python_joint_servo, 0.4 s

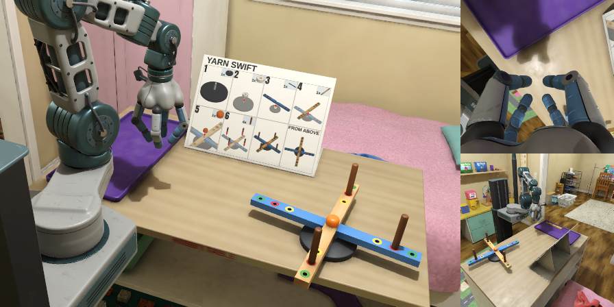R joints -19 39 -17 139 1 58 54, 424 -24 179, 0 0 -100, 26 -97 0, 36, tips 0 -27 157, 28 0 157, 0 27 157, -27 0 157. Torso joints 584. Base. Camera -529 -485 773, 82 24 -51, 32 -95 7
arm.servo_j([-0.326, 0.674, -0.294, 2.421, 0.010, 1.017, 0.950])
arm.gripper.move(0.036)
arm.move_thumb(0.000, -0.027, 0.157)
arm.move_index(0.028, 0.000, 0.157)
arm.move_middle(0.000, 0.027, 0.157)
arm.move_ring(-0.027, 0.000, 0.157)
torso.move(0.584)
base.move(0.000, 0.000, 0.000)

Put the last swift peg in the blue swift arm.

arm.servo_j([-0.542, 0.583, -0.295, 2.441, -0.003, 0.997, 1.056])
arm.move_thumb(0.000, -0.028, 0.157)
arm.move_middle(0.000, 0.028, 0.157)
